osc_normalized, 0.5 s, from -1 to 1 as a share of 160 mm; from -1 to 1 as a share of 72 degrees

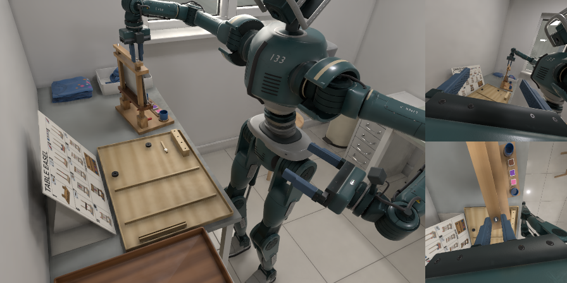R 374 -476 355, 0 0 -100, -99 -11 0, 21. L 301 380 443, 34 -93 14, -94 -35 0, 110. Base. Camera 750 706 876, -43 -66 -61, -86 51 6

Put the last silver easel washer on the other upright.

[-0.015, 0.069, 0.138, 0.000, 0.000, -0.007, 0.61, 0.000, 0.000, 0.000, 0.000, 0.000, 0.000, -1.00, 0.000, 0.000, 0.000]
